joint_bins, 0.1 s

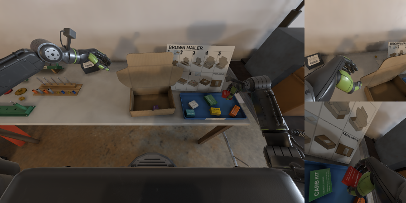R joints 19 46 -2 90 30 -75 28, 515 -489 779, 0 0 -100, 89 -45 0, 51, tips 16 12 124, 21 78 125, 4 79 125, -13 78 122, -28 75 109. L joints 83 67 -79 102 89 -43 53, 548 227 969, 5 -64 -77, -100 -8 0, 33, tips 15 -23 124, 21 -70 126, 4 -70 125, -12 -70 122, -28 -72 109. Torso joints 342. Base. Head 0 55. Camera 94 0 1299, 57 0 -82, 0 -100 0

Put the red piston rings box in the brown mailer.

133 130 128 135 131 118 129 96 128 128 128 128 128 128 128 128 128 128 128 128 128 128 128 128 128 128 128 128 128 128 86 128 128 128 128 128 128 128 128 128 128 128 128 128 128 128 128 128 128 128 128 128
